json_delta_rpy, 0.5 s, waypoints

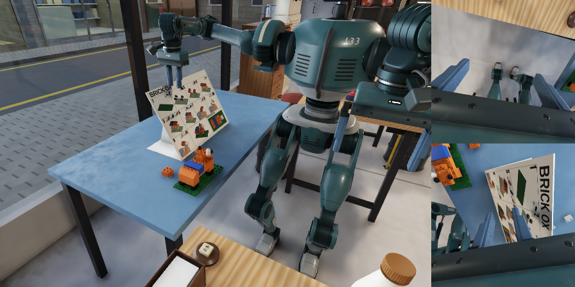R 268 -492 295, 0 0 -100, 0 -100 0, 31. L 512 169 332, 0 0 -100, 0 -100 0, 110. Base. Camera 991 117 575, -74 -44 -50, -51 86 0

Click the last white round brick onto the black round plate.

{"right": {"position": {"x": -127.3, "y": -135.8, "z": 6.9}, "rotation": {"roll": -0.3, "pitch": 0.0, "yaw": 0.0}, "grip": 0.26}, "left": {"position": {"x": -0.1, "y": 0.1, "z": -0.2}}}
